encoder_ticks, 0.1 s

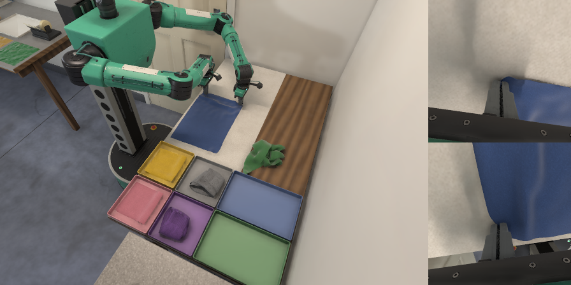R joints 81 -17 -109 83 83 -72 103, 382 238 14, 0 0 -100, 1 -100 0, 2. L joints 70 43 -88 93 75 -80 52, 603 239 14, 0 0 -100, 0 -100 0, 2. Torso joints 620. Base. Camera 921 -792 1013, -26 56 -79, 90 43 0
2975,1850,802,2998,2995,1226,3218,2,2847,2536,1048,3108,2896,1142,2635,2,620,0,0,2048

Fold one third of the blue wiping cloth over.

2976,1852,804,3001,2999,1222,3218,4,2848,2535,1049,3108,2898,1141,2636,3,620,0,0,2048
